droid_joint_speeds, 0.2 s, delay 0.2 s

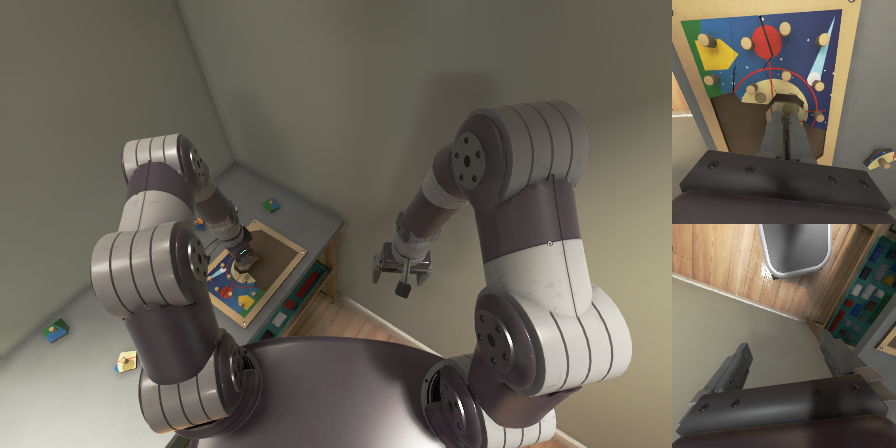R joints -14 15 30 121 0 13 14, 328 -123 922, 0 0 -100, 0 100 0, 94. L joints 17 37 42 84 -1 16 -60, 412 298 806, 0 0 -100, 70 72 0, 11. Torso joints 739. Base. Camera 14 5 1602, 56 3 -83, 6 -100 0

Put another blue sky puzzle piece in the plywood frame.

[0.00, 0.00, 0.00, 0.00, 0.00, 0.00, 0.00, 0.00, 0.00, 0.04, -0.01, -0.03, 0.00, 0.00, 0.00, 1.00, 0.000, 0.000, 0.000, 0.00]
